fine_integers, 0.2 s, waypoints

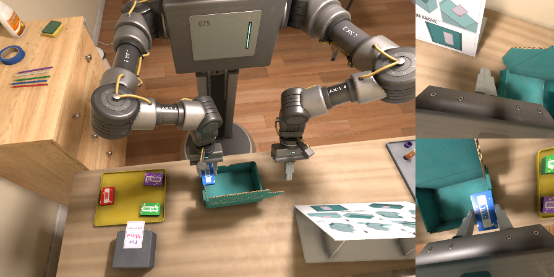R 466 -93 953, 30 1 -95, 4 -100 0, 43. L 518 181 981, 57 1 -82, 3 -100 0, 0. Base. Camera 793 -97 1775, -49 2 -87, 9 100 -3
46599,-9315,95253,-31001,-581,-4827,4301,51759,18075,98123,-29940,-484,-9318,0,0,0,0

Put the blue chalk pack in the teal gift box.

48117,-6054,93531,-30964,-460,-4875,3317,51752,18049,98116,-29933,-469,-9281,7,-6,0,4
